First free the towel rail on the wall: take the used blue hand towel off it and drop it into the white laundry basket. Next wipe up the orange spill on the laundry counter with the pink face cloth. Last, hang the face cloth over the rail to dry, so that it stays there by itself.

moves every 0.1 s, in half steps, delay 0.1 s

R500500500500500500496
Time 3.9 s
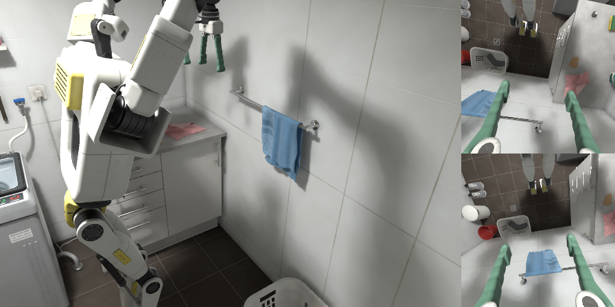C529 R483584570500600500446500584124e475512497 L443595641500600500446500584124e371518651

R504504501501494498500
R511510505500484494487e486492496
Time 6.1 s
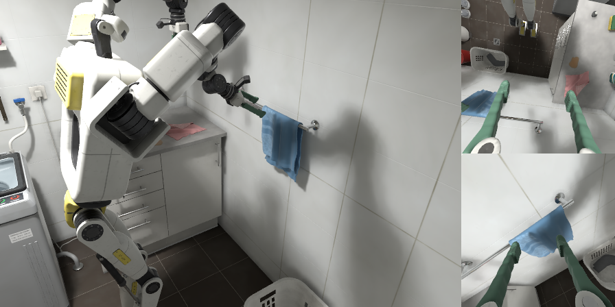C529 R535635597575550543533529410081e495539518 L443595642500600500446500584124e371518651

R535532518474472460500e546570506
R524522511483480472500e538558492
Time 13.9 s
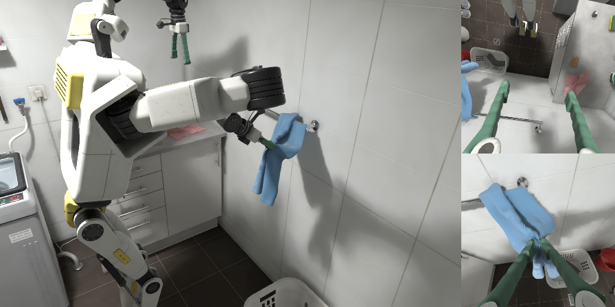C529 R543657544566562543554500416010e522568456 L443595641500600500446500584124e371518652

R527584439e478590388
R527588447499504502500e478576413
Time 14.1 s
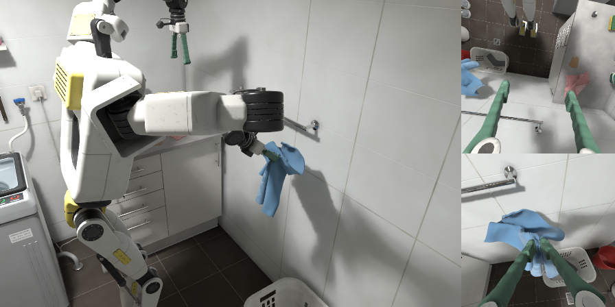C529 R547666537566563541553500415010e521578444 L443594641500600500446500584124e371518652

R530594452499506504500e481566439
R531592461501508504500e485554463
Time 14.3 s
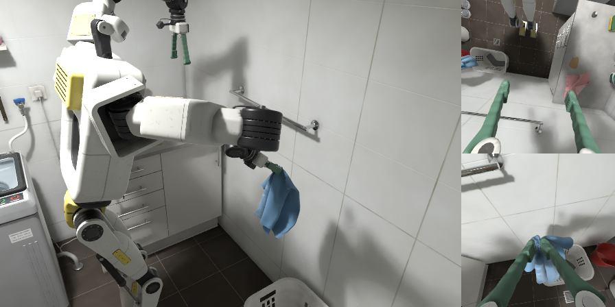C529 R549677531566564539551500414010e519587435 L443595641500600500446500584124e371519652

R530598465500508506500
R530600467498508506500
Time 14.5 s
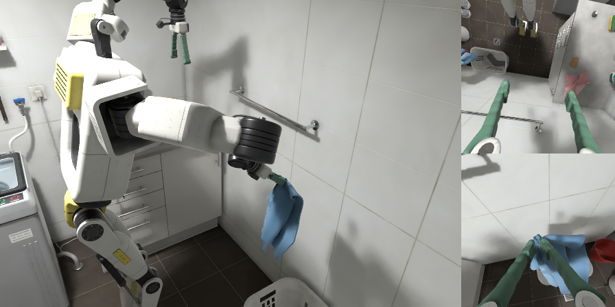C529 R553687526566566536548500412010e517592431 L443594641500600500446500584124e370518651

R532602467498508506500e495564497
R532602467498510506500e488576491
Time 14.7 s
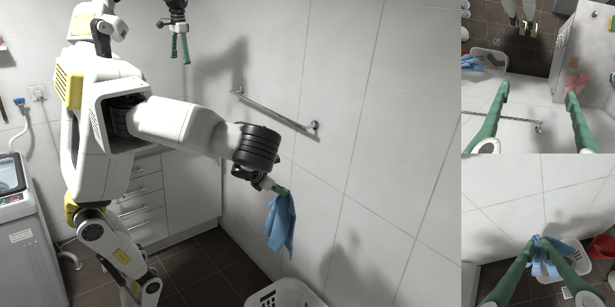C529 R556698522566567534545500411010e517597431 L443595641500600500446500584124e371518652

R530602465498510506500e490570497
R530600465498510506500
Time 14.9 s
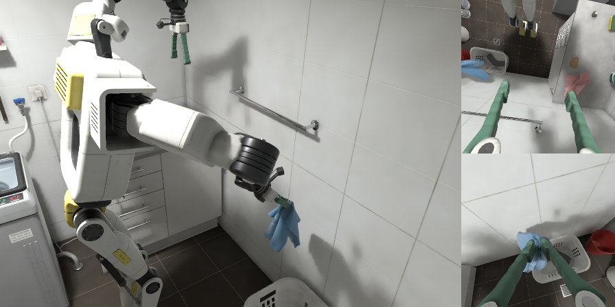C529 R560710518565569530542500409009e516606430 L443594642500600500446500584124e371518652

R530602467498510506500
R533598470498510506500
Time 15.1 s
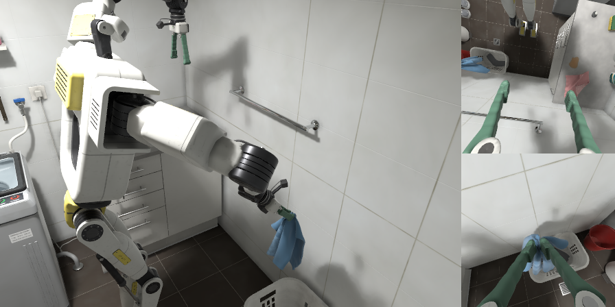C529 R563721514565571527538500408009e516612431 L443595641500600500446500584124e371518652

R529602469498510508500
R529602469498510508500
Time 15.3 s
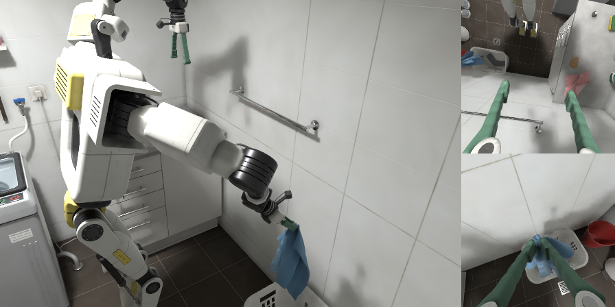C529 R567732510564573524535500406009e516617435 L443594641500600500446500584124e371518651

R527600468498508506500e500548546
R527596470499508504500
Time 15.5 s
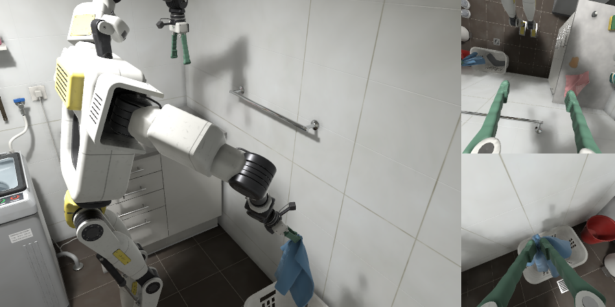C529 R570743507563575521532500405009e516623439 L443595641500600500446500584124e371518651

R525594476499506504500
R520596480499504504500
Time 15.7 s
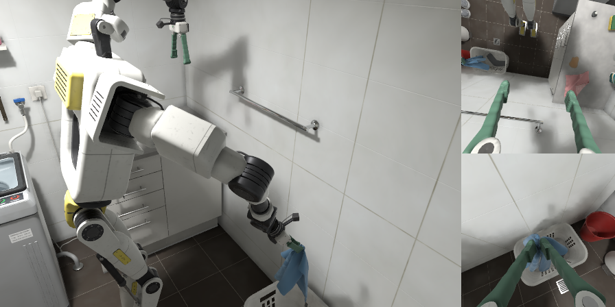C529 R573754503562576520529501404009e516628444 L443594641500600500446500584124e370518651

R519590484499504502500
R518586488
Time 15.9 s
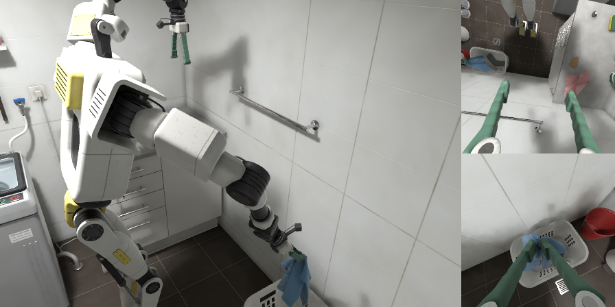C529 R576764501562577519528500404009e514635449 L443595641500600500446500584124e371518651

R515582492
R512570493
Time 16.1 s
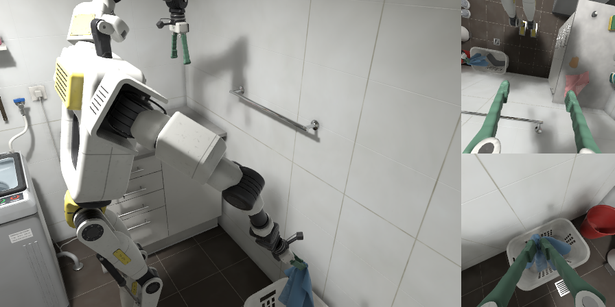C529 R578774500561577518528500404009e511643454 L443594641500600500446500584124e371518651

R510556494
R507540498
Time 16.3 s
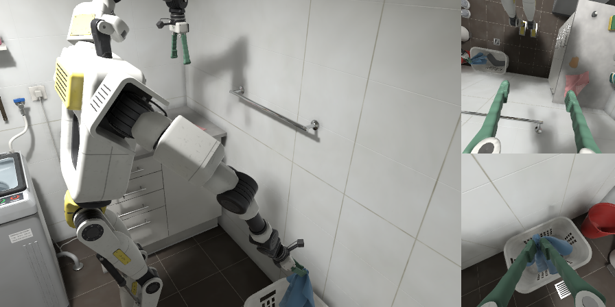C529 R579781499562577518528500404009e507651460 L443595641500600500446500584124e371518651

R504526499
R502512501
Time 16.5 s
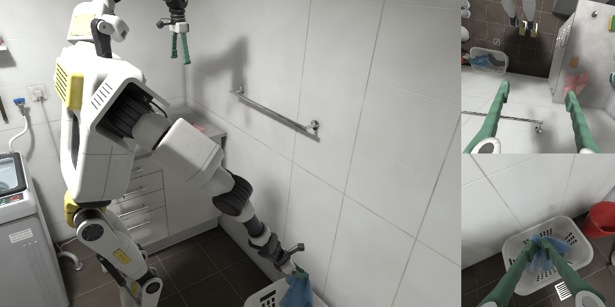C529 R580785499562577518528501404009e503656464 L443595641500600500446500584124e371518651

hold
hold
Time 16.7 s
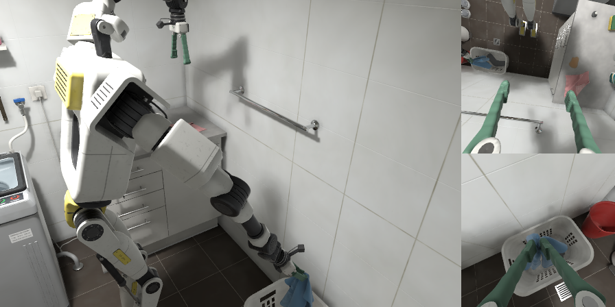C529 R580786499562577518528500404009e502658465 L443594641500600500446500584124e371518651

R500500500
hold
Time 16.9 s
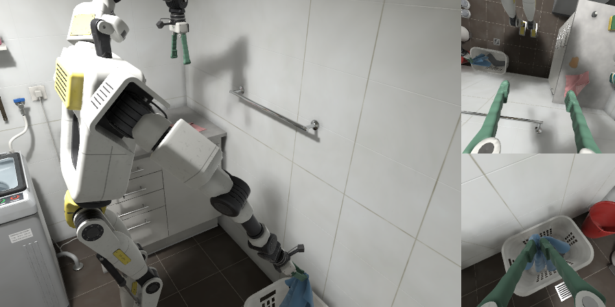C529 R580786499562577518528500404009e502658465 L443595641500600500446500584124e371518651

R500500500500500500540
R500500500500500500540
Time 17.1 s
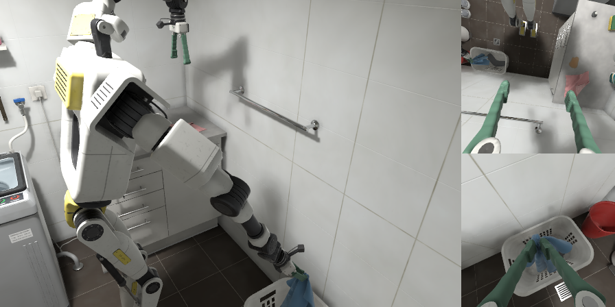C529 R580786499562577518528500404009e501658465 L443595641500600500446500584124e371518651

R500500500500500500540
R500500500500500500540
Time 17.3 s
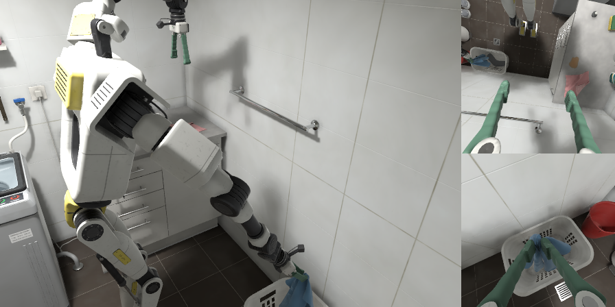C529 R580786499562577518528500404018e501658466 L443595641500600500446500584124e371518651

R500500500500500500540
R500500500500500500537
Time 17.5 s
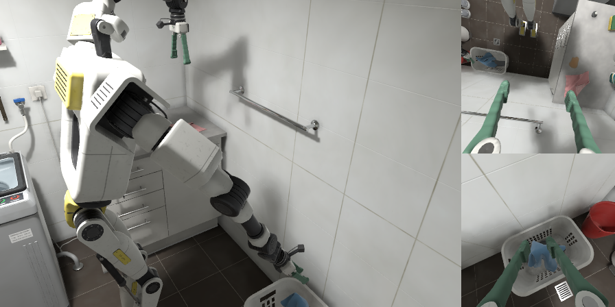C529 R580786499562577518528500404044e501658466 L443595641500600500446500584124e371518651

hold
hold
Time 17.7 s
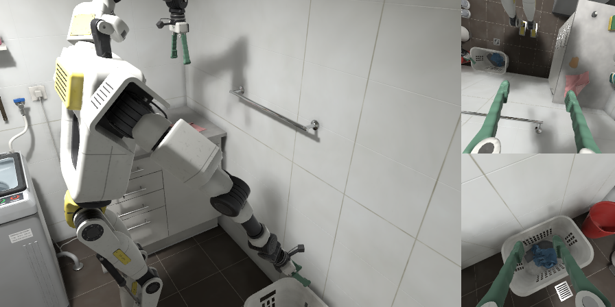C529 R580786499562577518528500404072e501658466 L443595641500600500446500584124e371518651

hold
hold
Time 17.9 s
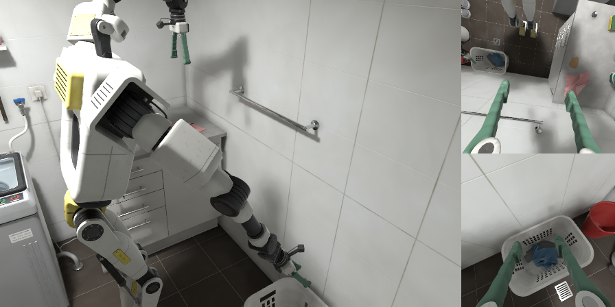C529 R580786499562577518528500404074e501658466 L443595641500600500446500584124e371518651

hold
hold
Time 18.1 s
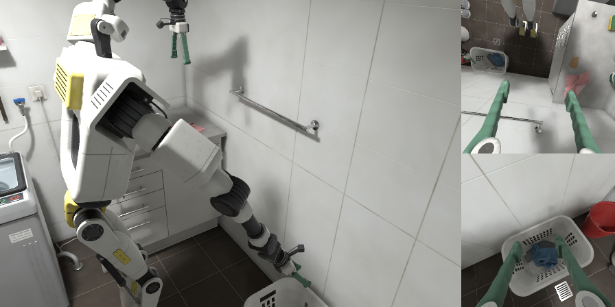C529 R580786499562577518528500404074e501658466 L443595641500600500446500584124e371518651

hold
hold
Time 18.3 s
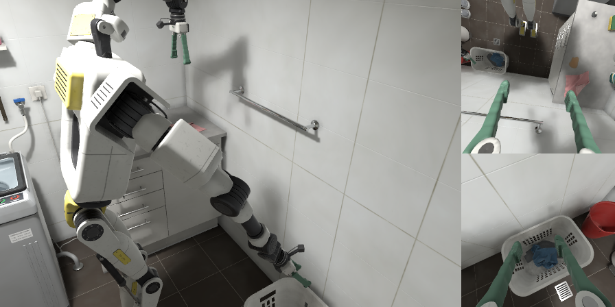C529 R580786499562577518528500404074e501658466 L443595641500600500446500584124e371518651

L498510508500506500496e492498498
L495522517500512500486e486496498
